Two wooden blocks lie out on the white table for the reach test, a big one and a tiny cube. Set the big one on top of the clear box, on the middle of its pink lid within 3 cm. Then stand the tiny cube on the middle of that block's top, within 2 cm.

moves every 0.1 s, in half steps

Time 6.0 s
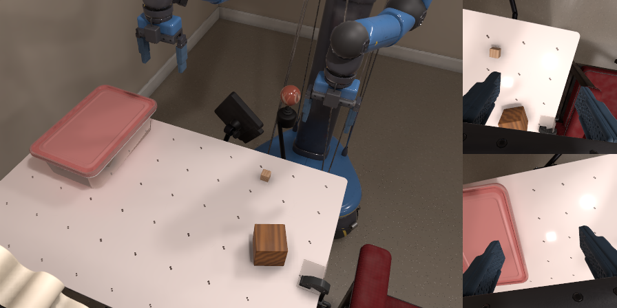C547 R459647464500600500593500463094e509613522 L562664430500600500593500463094e614618489

hold
R510498490497498501500 L504496498497500501500
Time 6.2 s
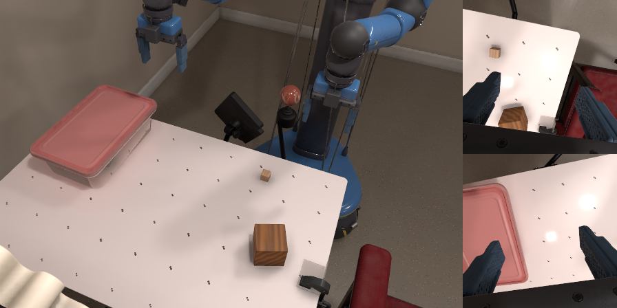C547 R460647464500600500593500463094e509613522 L562663430500600500593500463094e614618489

R528496472492496502500 L509490492496500502500
R546492452488492505500 L517482487494500503500
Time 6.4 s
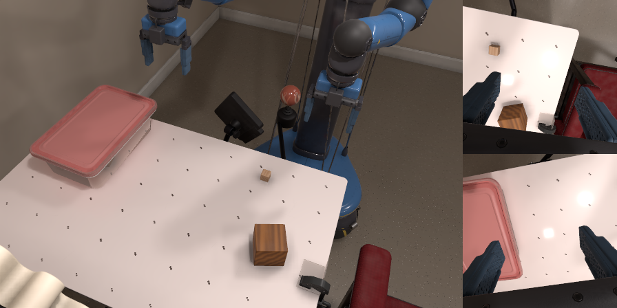C547 R462646461499600497593500464094e510614521 L563663429499600499593500463094e615618489

R560490435483490506500 L522476482491500504500
R569488424480490507500 L526476478488500505500
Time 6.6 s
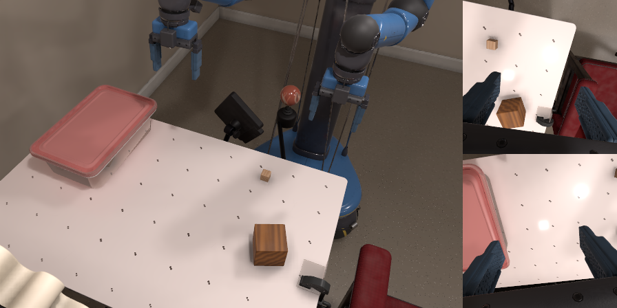C547 R468645454497600491595500468094e513615521 L565660427498600495593500463094e617619490

R571488423480488507500 L526474478488500505500
R571488423478488506500 L525474480488500505500
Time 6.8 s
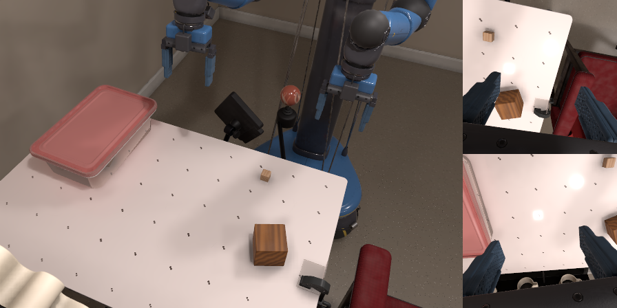C547 R478644443494598481596501473094e517615519 L569656424495599489593500463094e618620491

R569490424479488504500 L525474480489500503500
R569488424479488504500 L524474479489500503500
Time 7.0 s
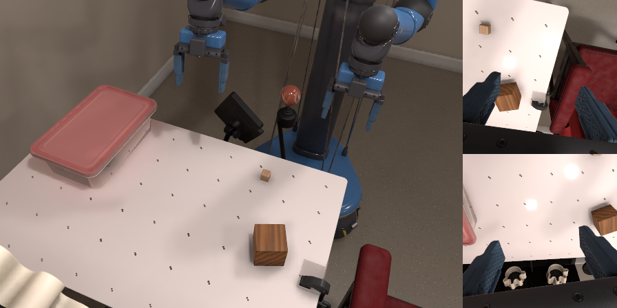C547 R484643437494597475597500477094e520615518 L571654422494599486593500463094e620620491

R569488424477488503500 L524474479488500505500
R570488425477488503500 L526474478488500505500
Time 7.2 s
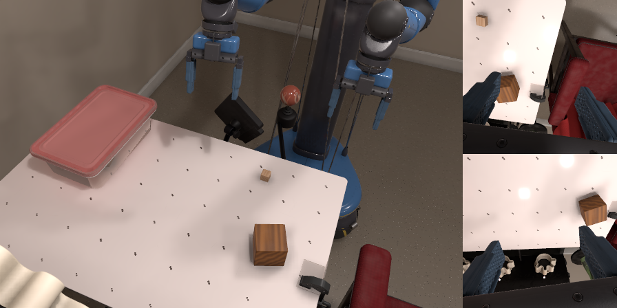C547 R494642426494594465598500482094e523615517 L574651419492598481593500463094e622621492

R571486423477490503500 L526472478488500505500
R571486423477490503500 L524472479488500505500
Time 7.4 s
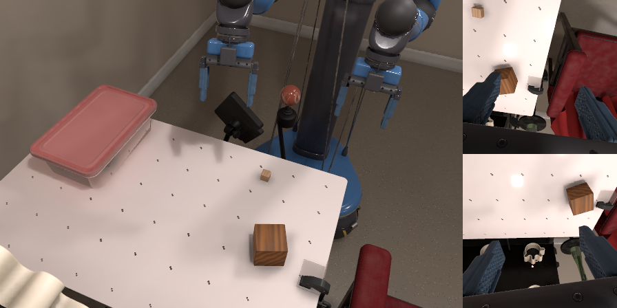C547 R502640418494590457599500486094e526615515 L577648417490597476593500463094e623621492

R571488423478488501500 L524474479488500505500
R570488425478488501500 L526474478489500503500
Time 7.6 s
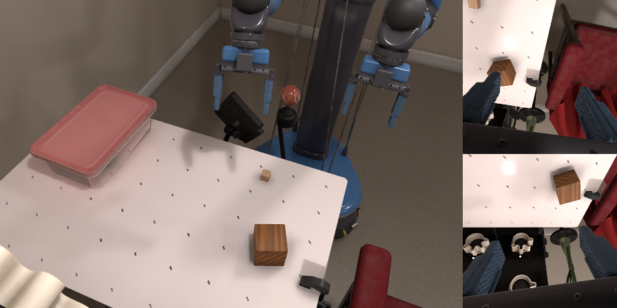C547 R510639409495587450600500490094e528614513 L580645414488595472593500463094e624622493

R570486425478488501500 L525474480489500503500
R568486429478488501500 L523474481488500505500
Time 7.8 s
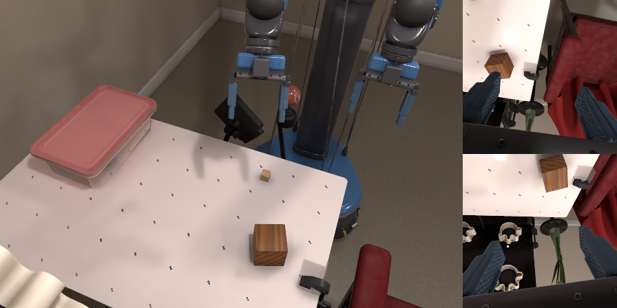C547 R518637401497582443600500495094e531613510 L583642412487594468593500463094e625622493

R563488435481490501500 L520476481489498503500
R550490448484492500500 L518480485492498502500
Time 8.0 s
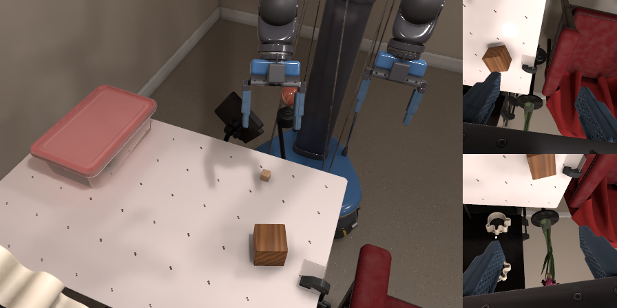C547 R524636394499578438600500498094e533611508 L585639410486592464593500463094e626622493

R536492461488494500500 L513484489494500503500
R520494477493496500500 L507492495
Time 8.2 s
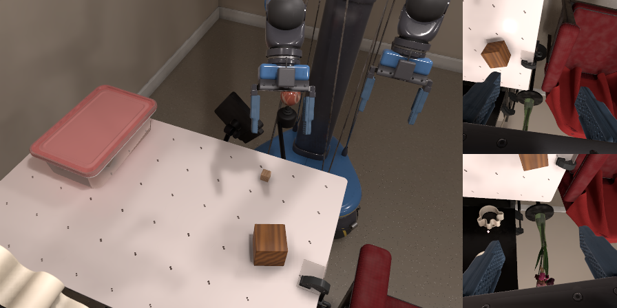C547 R528635390500576435600500500094e534610506 L586638409485592463593500463094e627622493

hold
R500500500
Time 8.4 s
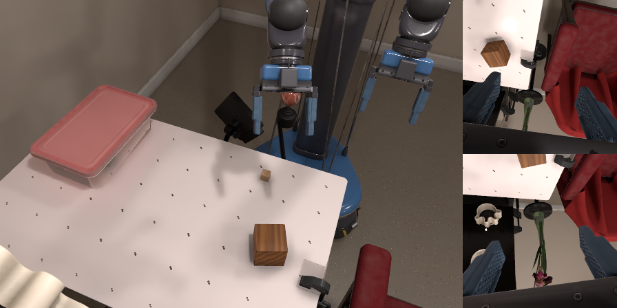C547 R528635390500576435600500501094e535610506 L586638409485592463593500463094e627622493

hold
hold
